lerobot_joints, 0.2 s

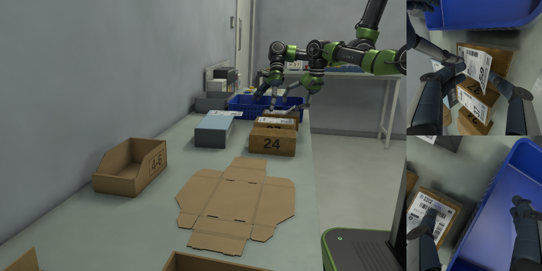R joints 3 5 91 38 -95 58, 548 -172 88, 36 4 -93, 40 -91 11, 126, tips 0 -79 144, 12 74 146, -12 74 146. L joints -46 2 97 -1 -99 34, 444 -85 108, 64 -14 -76, -74 16 -65, 36, tips 0 30 145, 12 -23 147, -12 -23 147. Torso joints 757. Base. Camera 639 1218 374, 12 -94 -30, -99 -13 -1
{"right_j1.pos": 3.3, "right_j2.pos": 5.0, "right_j3.pos": 90.6, "right_j4.pos": 38.4, "right_j5.pos": -95.2, "right_j6.pos": 58.0, "right_grip.pos": 100, "right_thumb_x.pos": 0.0, "right_thumb_y.pos": -78.6, "right_thumb_z.pos": 143.6, "right_index_x.pos": 11.5, "right_index_y.pos": 74.4, "right_index_z.pos": 146.2, "right_middle_x.pos": -11.5, "right_middle_y.pos": 74.1, "right_middle_z.pos": 146.4, "left_j1.pos": -46.4, "left_j2.pos": 2.1, "left_j3.pos": 97.3, "left_j4.pos": -0.5, "left_j5.pos": -98.8, "left_j6.pos": 34.0, "left_grip.pos": 28, "left_thumb_x.pos": 0.0, "left_thumb_y.pos": 29.8, "left_thumb_z.pos": 145.0, "left_index_x.pos": 11.5, "left_index_y.pos": -22.9, "left_index_z.pos": 147.1, "left_middle_x.pos": -11.5, "left_middle_y.pos": -22.7, "left_middle_z.pos": 146.6, "t1.pos": 756.9, "forward.pos": 0.0, "left.pos": 0.0, "turn_left.pos": 0.0}

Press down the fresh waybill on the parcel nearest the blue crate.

{"right_j1.pos": 2.0, "right_j2.pos": 4.3, "right_j3.pos": 90.6, "right_j4.pos": 35.6, "right_j5.pos": -92.9, "right_j6.pos": 58.3, "right_grip.pos": 96, "right_thumb_x.pos": 0.0, "right_thumb_y.pos": -69.6, "right_thumb_z.pos": 147.6, "right_index_x.pos": 11.5, "right_index_y.pos": 74.3, "right_index_z.pos": 146.2, "right_middle_x.pos": -11.5, "right_middle_y.pos": 74.0, "right_middle_z.pos": 146.4, "left_j1.pos": -46.5, "left_j2.pos": 2.1, "left_j3.pos": 97.7, "left_j4.pos": -0.2, "left_j5.pos": -99.5, "left_j6.pos": 34.2, "left_grip.pos": 25, "left_thumb_x.pos": 0.0, "left_thumb_y.pos": 24.8, "left_thumb_z.pos": 145.1, "left_index_x.pos": 11.5, "left_index_y.pos": -23.0, "left_index_z.pos": 147.1, "left_middle_x.pos": -11.5, "left_middle_y.pos": -23.3, "left_middle_z.pos": 146.7, "t1.pos": 756.4, "forward.pos": 0.0, "left.pos": 0.2, "turn_left.pos": 0.0}
